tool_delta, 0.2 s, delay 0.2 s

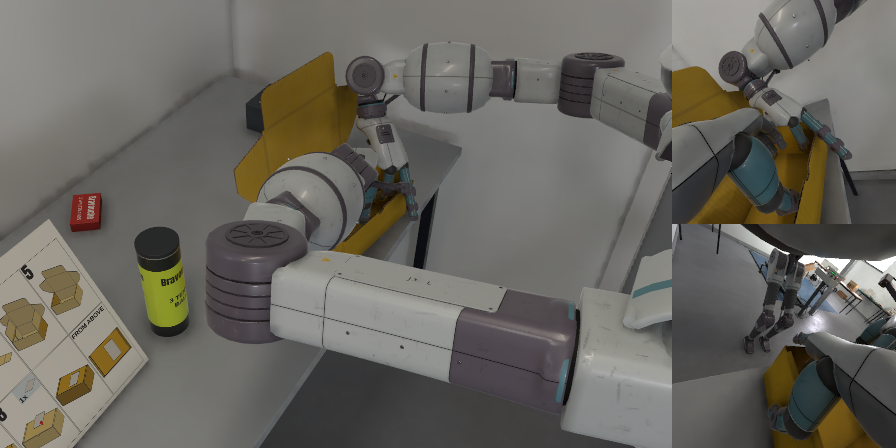R 149 961 1246, -1 100 4, 31 4 -95, 73, tips 26 23 149, 36 173 125, 7 59 156. L 95 908 1151, 10 96 26, -3 26 -96, 73, tips 22 -11 153, 30 -105 154, 6 -105 154. Base. Camera 1810, 3 65 76, 100 -4 0

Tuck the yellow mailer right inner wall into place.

R501500499492489500498t499501499i500500500m500499499 L478483496503504507501t500501500i500500500m500500500 B500500500
